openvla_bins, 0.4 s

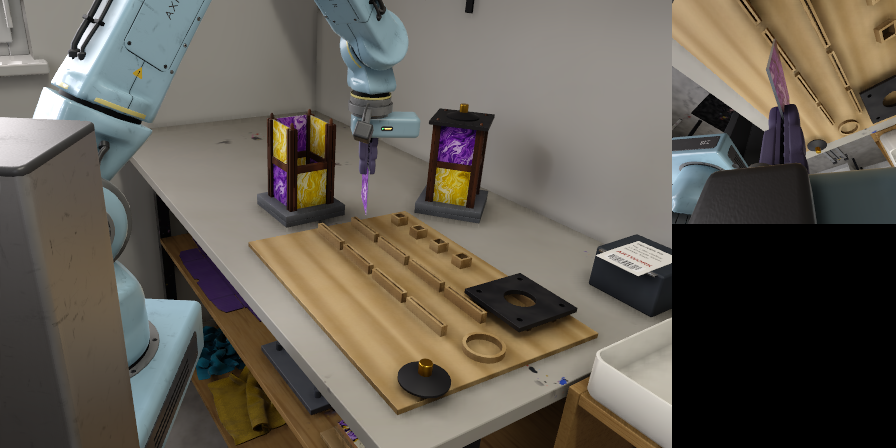R 50 -95 949, -3 90 44, 100 0 7, 1. Base. Camera 504, 3 -91 -42

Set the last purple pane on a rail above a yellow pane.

105 87 160 129 182 152 0 128 128 128
